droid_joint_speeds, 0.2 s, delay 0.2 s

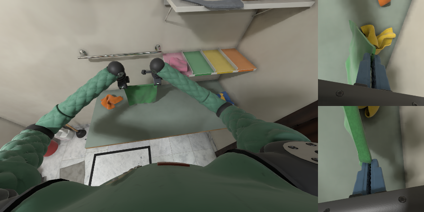R joints 41 28 -49 114 35 -104 146, 737 -80 1043, 35 1 -94, 94 0 35, 3. L joints 44 38 -51 116 42 -99 -33, 737 147 1043, 34 0 -94, 94 0 34, 5. Torso joints 854. Base. Head -9 54. Camera 136 -10 1603, 57 -9 -82, -15 -99 0

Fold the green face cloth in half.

[0.00, 0.00, 0.00, 0.00, 0.00, 0.00, 0.00, 0.99, 0.00, 0.00, 0.00, 0.00, 0.00, 0.00, 0.00, 0.97, 0.000, 0.000, 0.000, 0.00, 0.00, 0.00]
